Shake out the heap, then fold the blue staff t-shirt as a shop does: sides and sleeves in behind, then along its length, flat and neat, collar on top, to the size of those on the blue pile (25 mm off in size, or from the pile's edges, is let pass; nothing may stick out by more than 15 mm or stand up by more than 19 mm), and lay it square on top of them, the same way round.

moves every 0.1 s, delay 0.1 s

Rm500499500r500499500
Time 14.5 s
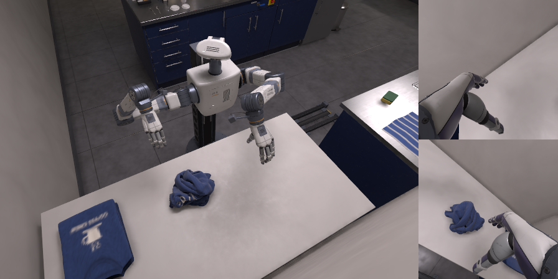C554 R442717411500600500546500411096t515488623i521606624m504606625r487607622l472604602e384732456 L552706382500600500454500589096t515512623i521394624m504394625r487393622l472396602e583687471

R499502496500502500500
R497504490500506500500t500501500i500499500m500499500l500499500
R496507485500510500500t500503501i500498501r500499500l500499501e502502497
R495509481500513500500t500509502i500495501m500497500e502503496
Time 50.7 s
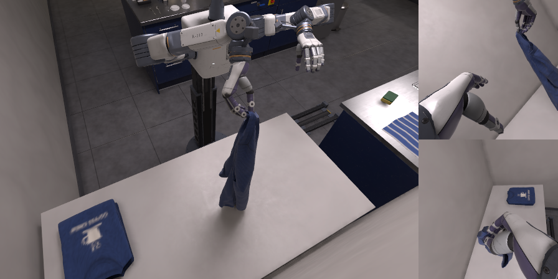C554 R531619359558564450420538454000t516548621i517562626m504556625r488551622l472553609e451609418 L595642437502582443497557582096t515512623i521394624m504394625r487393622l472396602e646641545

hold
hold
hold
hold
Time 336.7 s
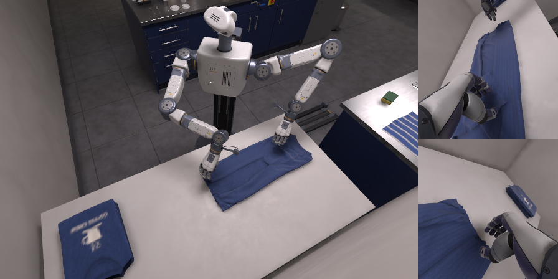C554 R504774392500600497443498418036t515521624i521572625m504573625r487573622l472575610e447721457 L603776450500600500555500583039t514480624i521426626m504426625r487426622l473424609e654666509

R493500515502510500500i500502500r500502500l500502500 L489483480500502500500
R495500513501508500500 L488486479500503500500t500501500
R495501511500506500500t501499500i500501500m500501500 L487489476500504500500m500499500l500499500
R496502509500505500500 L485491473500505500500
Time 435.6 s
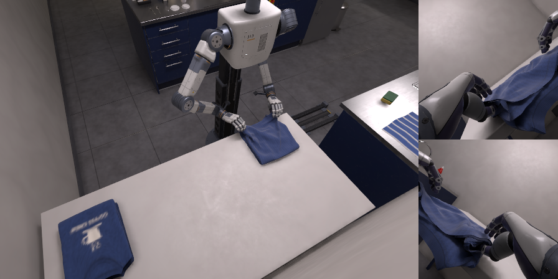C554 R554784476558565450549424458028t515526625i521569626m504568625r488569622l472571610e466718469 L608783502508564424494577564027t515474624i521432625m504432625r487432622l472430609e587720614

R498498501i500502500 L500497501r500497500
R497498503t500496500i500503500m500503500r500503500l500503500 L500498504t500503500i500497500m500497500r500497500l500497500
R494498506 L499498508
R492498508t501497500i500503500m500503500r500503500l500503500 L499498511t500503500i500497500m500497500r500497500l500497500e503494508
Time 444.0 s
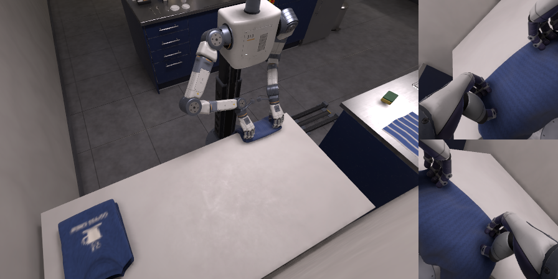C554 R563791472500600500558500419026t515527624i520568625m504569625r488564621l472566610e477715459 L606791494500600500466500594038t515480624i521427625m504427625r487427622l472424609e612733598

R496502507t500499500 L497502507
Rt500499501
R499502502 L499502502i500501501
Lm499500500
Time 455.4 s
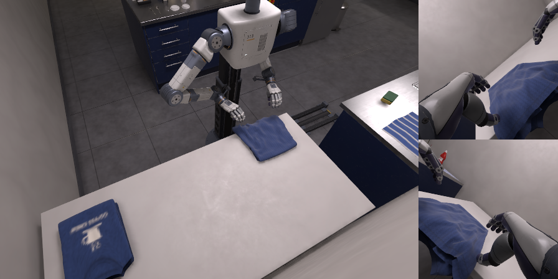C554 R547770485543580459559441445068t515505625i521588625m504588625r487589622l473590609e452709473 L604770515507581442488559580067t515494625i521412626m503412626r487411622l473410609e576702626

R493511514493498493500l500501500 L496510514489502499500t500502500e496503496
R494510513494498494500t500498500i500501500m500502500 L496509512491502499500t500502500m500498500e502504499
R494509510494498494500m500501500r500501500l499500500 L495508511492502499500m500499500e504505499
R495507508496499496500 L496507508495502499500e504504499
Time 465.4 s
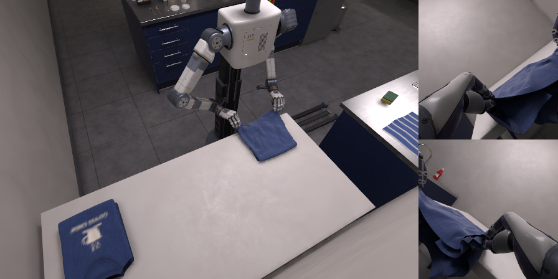C554 R549782482558565450549424458000t514536626i520551626m503551627r487546622l472549609e459717475 L613781513507565424494576564000t516462625i522450626m504452626r488453622l472451610e604713625

R504475492e493487490 L507476494
R504474491 L507475493
R505473490502500501500 L507473491501499501500
R506472488503500501500 L508472490503499502500
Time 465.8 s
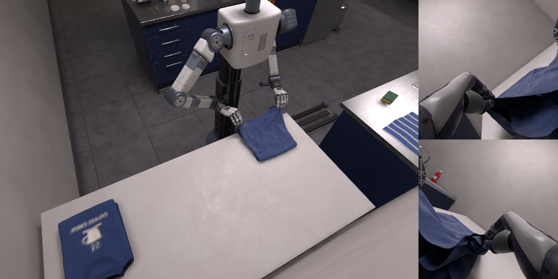C554 R550772479559564450549423459000t514536626i520551626m503551627r487546622l472549609e456711472 L616772511507564424494577564000t516461625i522450626m504452626r488453622l472451610e605710628

R507471486504500502500 L509471488505500503500
R507471485506500503500 L509471486505500503500
R509470484506500503500 L510470484506500503500
R510470483506500503500 L511471483506500503500
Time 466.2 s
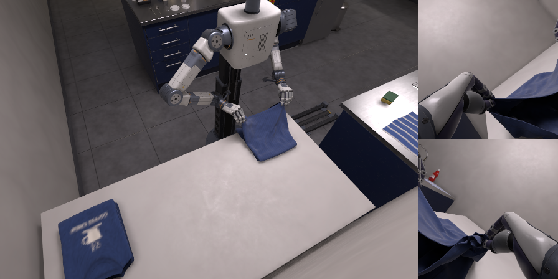C554 R553759473556569454551427454000t514536626i520551626m503551627r487546622l472549609e451704468 L620759506505569428491573568000t516461625i522450626m504452626r488453622l472451610e609707630

R510472482506500503500e495480487 L511471482506500503500
R511472480507500503500 L511472481506500503500
R511473479507500503500 L512473480507500503500
R512474478508500503500 L513474479508500504500
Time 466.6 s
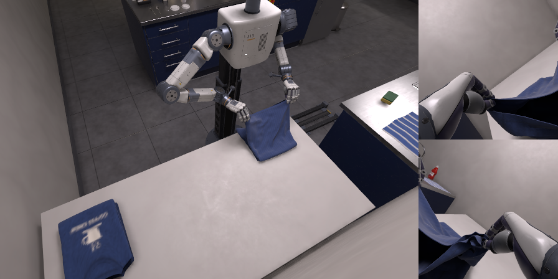C554 R557749467554574460554433449000t514536626i520551626m503551627r487546622l472549609e449696463 L623749501502574433488567574000t516461625i522450626m504452626r488453622l472451610e616708629

R512475477508500504500 L514475477508500504500
R513475476509500505500 L514476476509500504500
R513477475509500505500 L514477476509500505500
R513479475509500504500 L514478476509500505500i498511496
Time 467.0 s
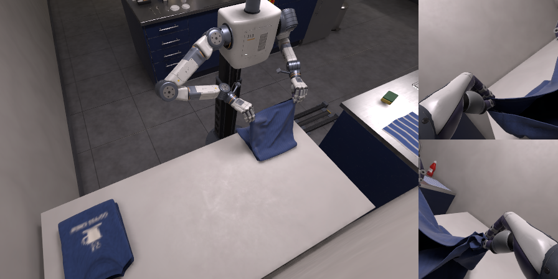C554 R562738457549582469558444441000t514536626i520551626m503551627r487546622l472549609e449689459 L629738491497582443485556581000t516461625i522449626m504452626r488453622l472451610e628714620

R513482475509500504500e509481482 L514482476509500504500
R513484475509500504500 L513485475509500504500
R512488475508500504500 L513488476509500504500
R511492477508500504500 L512491477508500504500
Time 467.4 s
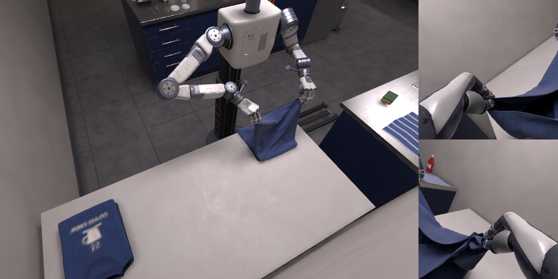C554 R567731448543588480561455435000t514536626i520551626m503551627r487546622l472549609e453682452 L635731482491588454481544588000t516461625i522449626m504452626r488453622l472451610e643720605

R511494478508500504500 L511494479508500504500
R511495479508500504500 L510495480507500504500
R510496480507500504500 L509496481507500503500
R509497481506500504500 L509497483506500503500
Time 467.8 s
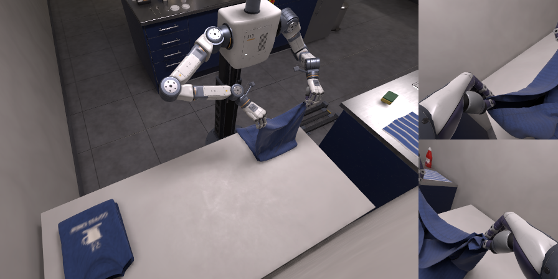C554 R572728439538592490564466431000t514536626i520551626m503551627r487546622l472549609e457677447 L639728473486592464479533592000t516461625i522449626m504452626r488453622l472451610e654722590

R508498483506500503500 L508498485506500503500
R506498487505500502500 L507499488504500502500
R503498493 L503499493502500501500
hold
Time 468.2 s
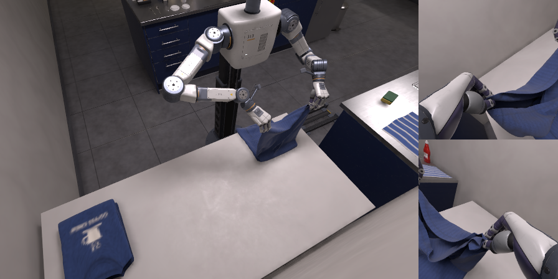C554 R575727432534594498565475428000t514536626i520551626m503551627r487546622l472549609e461673443 L643728467482594471478525594000t516461625i522449626m504452626r488453622l472451610e659721579

hold
R500500500
hold
hold
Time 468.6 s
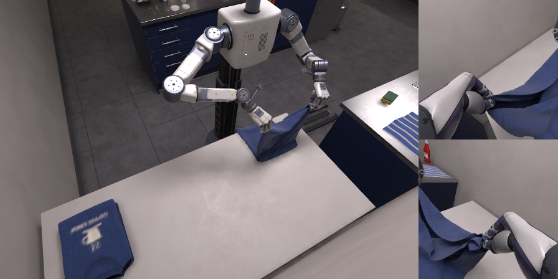C554 R576727432534594499565476428000t514536626i520551626m503551627r487546622l472549609e461673443 L643727467482594471478524594000t516461625i522449626m504452626r488453622l472451610e659721578

hold
hold
hold
hold
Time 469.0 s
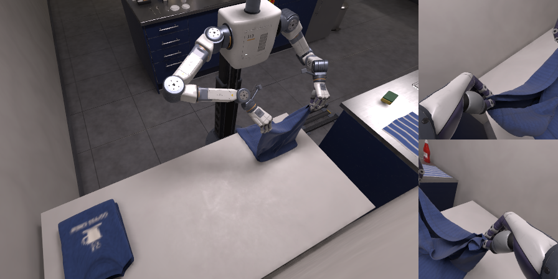C554 R576727432534594499565476428000t514536626i520551626m503551627r487546622l472549609e461673443 L643728467482594471478524594000t516461625i522449626m504452626r488453622l472451610e659721579

hold
hold
hold
hold
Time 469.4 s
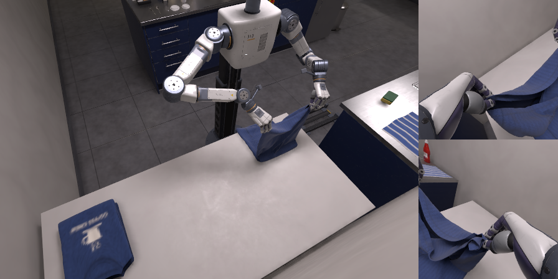C554 R576727432534594499565475428000t514536626i520551626m503551627r487546622l472549609e461673443 L643728467482594471478524594000t516461625i522449626m504452626r488453622l472451610e659721579

hold
hold
hold
hold
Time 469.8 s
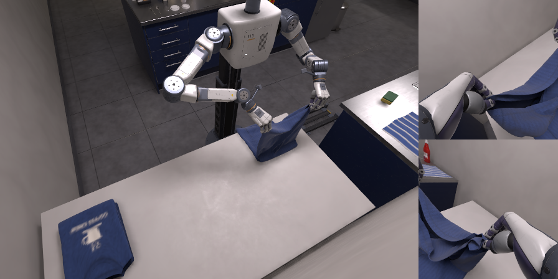C554 R576727432534594498565475428000t514536626i520551626m503551627r487546622l472549609e461673443 L643728467482594471478524594000t516461625i522449626m504452626r488453622l472451610e659721579

hold
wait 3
Re501498498 Le503504497
L500499500
R500499500e499503499 Le505508494
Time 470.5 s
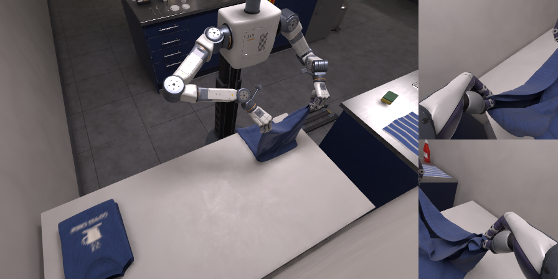C554 R576727432534594498565475428000t514536626i520551626m503551627r487546622l472549609e461673442 L643728467482594471478524594000t516461625i522449626m504452626r488453622l472451610e660722578

Re499506500 Le505510493
Re499508499 L500500500e506513491
Re499508499 Le507512490
Re499509499 L500499500501500500500e508513489
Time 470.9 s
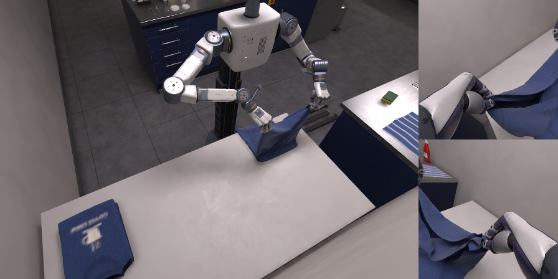C554 R576727432534594498565475428000t514536626i520551626m503551627r487546622l472549609e461675442 L643727467482594471478524594000t516461625i522449626m504452626r488453622l472451610e662726576

Re499510499 L500499500e508514488
Re499510499 Le508515488
Re499510499 Le508515488
Re499510499 Le508514488
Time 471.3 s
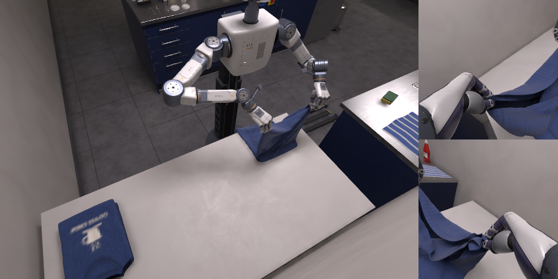C554 R576727432534594499565475428000t514536626i520551626m503551627r487546622l472549609e460679442 L643727467482594472478524595000t516461625i522449626m504452626r488453622l472451610e665731572

Re499510499 Le508514488
Re500511499 Le508513487
Re500511499 Le508513487
Re500510499 Le508513487
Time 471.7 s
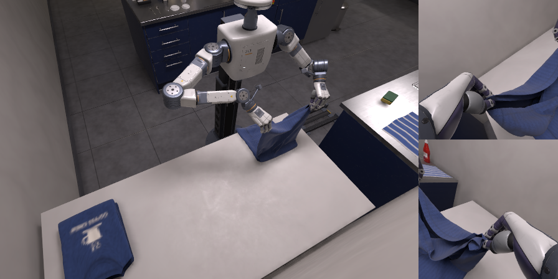C554 R576727432534594498565475428000t514536626i520551626m503551627r487546622l472549609e460683442 L643727467482594472478524595000t516461625i522449626m504452626r488453622l472451610e668737567

Re500510500 Le508513486
Re500511500 L500500500e508513486
Re500512500 Le508512485
Re501511500 Le508512485
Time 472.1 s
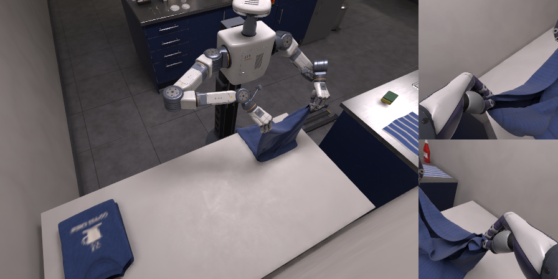C554 R576727432534594498565475428000t514536626i520551626m503551627r487546622l472549609e460687442 L643727467482594472478524595000t516461625i522449626m504452626r488453622l472451610e671742561

R500500500e501511500 Le507511485
Re501511500 Le506510486
Re501509500 Le505508488
Re501507500 L500501500e504507491
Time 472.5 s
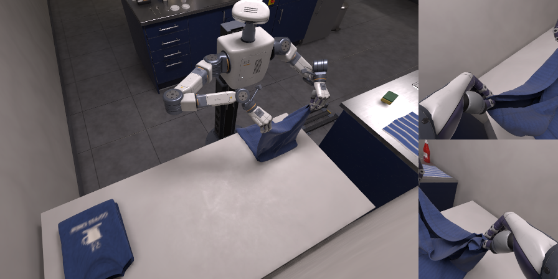C554 R576727432534594498565476428000t514536626i520551626m503551627r487546622l472549609e460692442 L643727467482594472478524595000t516461625i522449626m504452626r488453622l472451610e674747555

R500500500 Le503505494
R500501500
hold
hold
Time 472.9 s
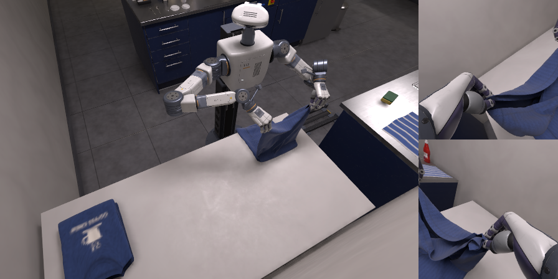C554 R576727432534594499565475428000t514536626i520551626m503551627r487546622l472549609e460694442 L643727467482594472478524595000t516461625i522449626m504452626r488453622l472451610e676748552

hold
hold
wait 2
R503500494 L503500494
R506501487501500501500 L506501487
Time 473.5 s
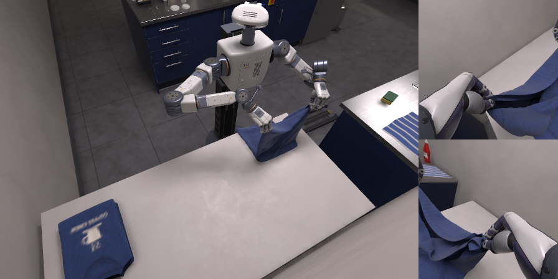C554 R576727432534594498565475428000t514536626i520551626m503551627r487546622l472549609e460694442 L643728467482594472478524595000t516461625i522449626m504452626r488453622l472451610e675748552

R509502482 L509502482501500501500
R510503480 L510503480
R511504479501501500500 L511503479
R510505478501501501500 L511504478501500500500
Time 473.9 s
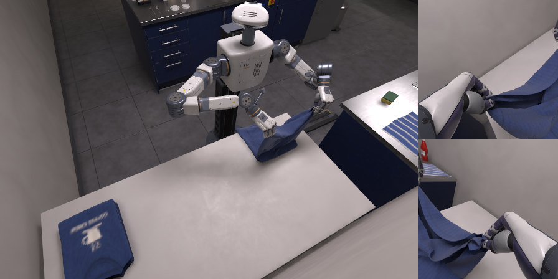C554 R579728425533594500565477428000t514536626i520551626m503551627r487546622l472549609e463694440 L647728460481595473478522595000t516461625i522449626m504452626r488453622l472451610e675748549

R511506476 L513505477
R512507475501500501500 L513507476501500500500
R513508474 L513508475
R513508474501500500500e516500493 L513509474500500501500
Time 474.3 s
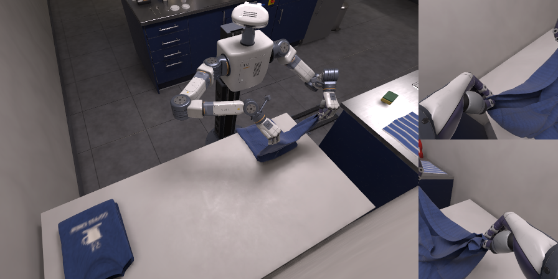C554 R584731415531595501565479427000t514536626i520551626m503551627r487546622l472549609e469695437 L652731450481595475478521595000t516461625i522449626m504452626r488453622l472451610e675747544

R513510474 L514510474
R513512473 L515513474
R513516472 L515516473
R513519472 L515519473
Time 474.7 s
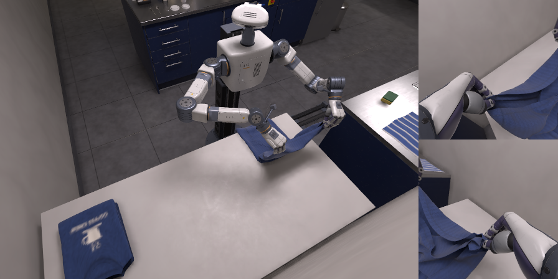C554 R590735405531595502566480427000t514536626i520551626m503551627r487546622l472549609e475697434 L658735440480595475478520595000t516461625i522449626m504452626r488453622l472451610e673747538

R513521473 L514521473
R513522474 L514521474
R513523475e518509495 L513523475
R512524476e519507495 L512524477
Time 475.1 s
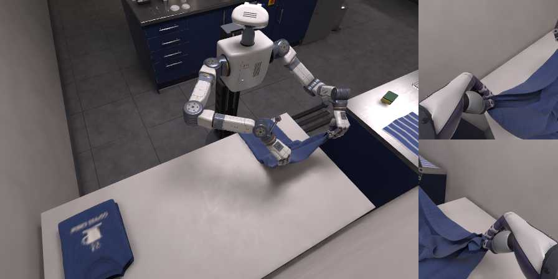C554 R595744394531595502566480427000t514536626i520551626m503551627r487546622l472549609e483701432 L664744429480595475478520595000t516461625i522449626m504452626r488453622l472451610e671748534

R511526477498501499500 L512526478499500499500
R510527478 L512527479
R510527480 L511527480498499499500
R509528481499500499500 L510529482
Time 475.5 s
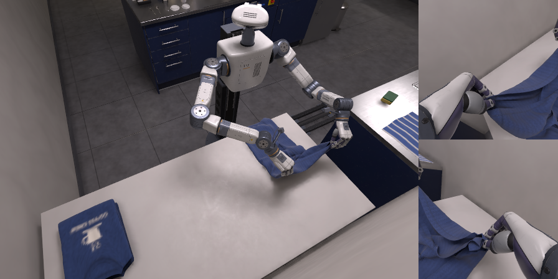C554 R600754385532595501565479427000t514536626i520551626m503551627r487546622l472549609e490705430 L669754420481595474478521595000t516461625i522449626m504452626r488453622l472451610e668750530

R508529482498500499500 L509530483
R508529483 L509529484499500499500
R508529485 L508528485498500499500
R507528486499500500500e517512501 L507527486498500499500
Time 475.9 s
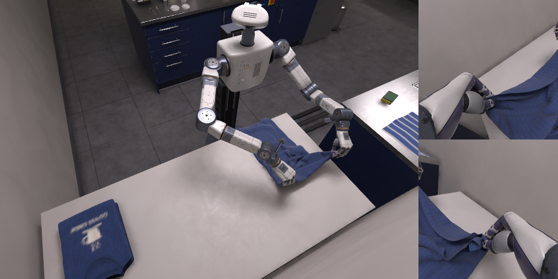C554 R604766377533594499565477428000t514536626i520551626m503551627r487546622l472549609e497711430 L673766413482594473478523595000t516461625i522449626m504452626r488453622l472451610e665751527

R506526487498500499500e516511501 L506527488
R505526488 L505526489499500499500
R505526489498501499500 L505525490499500499500
R505525490 L505524490498500499500
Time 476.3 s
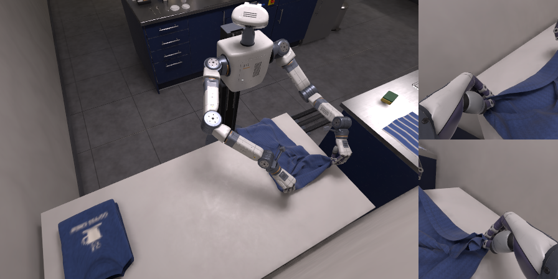C554 R606777372534594498565475428000t514536626i520551626m503551627r487546622l472549609e504716430 L675777408482594471478525594000t516461625i522449626m504452626r488453622l472451610e662752524

R504522492 L504522492
R503521493499500500500 L503521493
R503518494 L503519494499499499500
R502517495499500500500 L502516495
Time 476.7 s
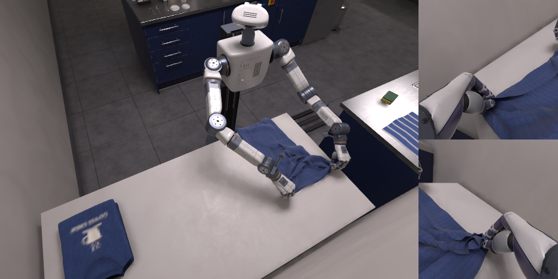C554 R608785369534594497564474428000t514536626i520551626m503551627r487546622l472549609e510722432 L677785405483594470478526594000t516461625i522449626m504452626r488453622l472451610e659753521

R501510496 L501510498
L500504499
R500500500
hold
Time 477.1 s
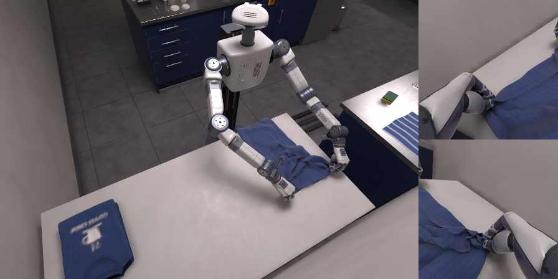C554 R609789368534594496564473428000t514536626i520551626m503551627r487546622l472549609e513725433 L677789404484594469478527594000t516461625i522449626m504452626r488453622l472451610e657754520

hold
hold
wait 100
R501493499499500499500 L501493499499501500500
R501486497498501499500 L502486497498501499500
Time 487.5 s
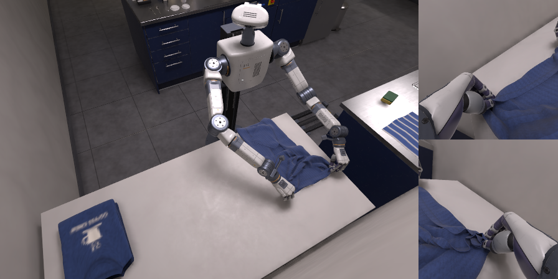C554 R608789368534594496564473428000t514536626i520551626m503551627r487546622l472549609e513725433 L677789404484594469478527594000t516461625i522449626m504452626r488453622l472451610e657754520

R501479496498501498500e495487496 L502479496498501499500
R501477497498501498500 L501476496497501499500
R501473497497501498500 L501473495497501499500
R500472498496501499500 L501473495497502498500
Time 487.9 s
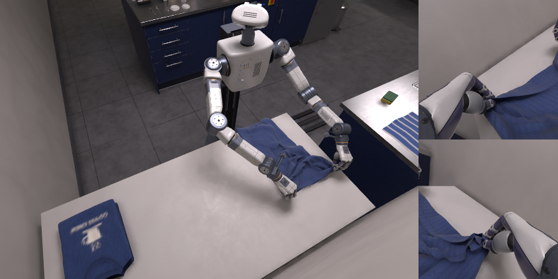C554 R609780367536593492563469428000t514536626i520551626m503551627r487546622l472549609e511721431 L678780402485593466480531593000t516461625i522449626m504452626r488453622l472451610e659752519

R499469498496501498500 L501470493496502498500
R498469499496501498500 L500469493496502498500
R497469499497502498500 L499468493497501499500
R497467500497504498500 L499467493497500499500
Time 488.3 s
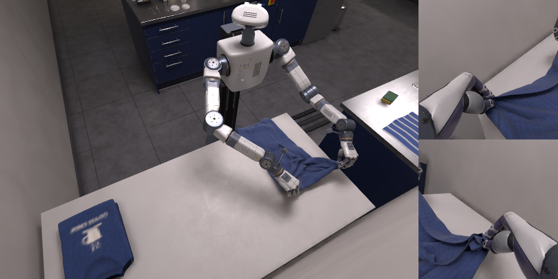C554 R609768366538591487561464429000t514536626i520551626m503551627r487546622l472549609e506717430 L678768399486591462483536592000t516461625i522449626m504452626r488453622l472451610e660749518

R495467501497505499500 L498468492497500498500
R493469503497505499500 L497468492497500498500
R491470503497504499500e484491500 L495469491497500499500
R490472503497504499500e487491499 L495471491497500499500
